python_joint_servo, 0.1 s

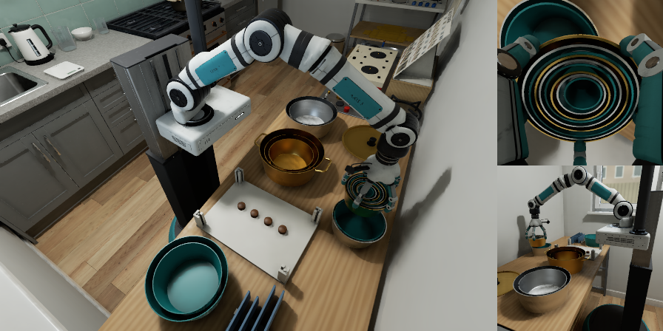R joints -12 48 74 0 58 -69, 699 143 167, 0 0 -100, 15 99 0, 141, tips 0 -79 148, 74 -24 147, 46 63 147, -46 63 147, -75 -25 147. Torso joints 763. Base. Camera 706 -472 835, -43 52 -74, 79 61 -3
arm.servo_j([-0.216, 0.831, 1.290, 0.007, 1.020, -1.203])
arm.gripper.move(0.141)
arm.move_thumb(0.000, -0.079, 0.148)
arm.move_index(0.074, -0.024, 0.147)
arm.move_middle(0.046, 0.063, 0.147)
arm.move_ring(-0.046, 0.063, 0.147)
arm.move_little(-0.075, -0.025, 0.147)
torso.move(0.763)
base.move(0.000, 0.000, 0.000)

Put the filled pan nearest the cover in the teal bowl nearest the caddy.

arm.servo_j([-0.151, 0.857, 1.278, 0.002, 1.006, -1.265])
arm.gripper.move(0.126)
arm.move_thumb(0.000, -0.042, 0.148)
arm.move_index(0.020, -0.010, 0.141)
arm.move_middle(0.012, 0.018, 0.141)
arm.move_ring(-0.014, 0.016, 0.141)
arm.move_little(-0.021, -0.006, 0.142)
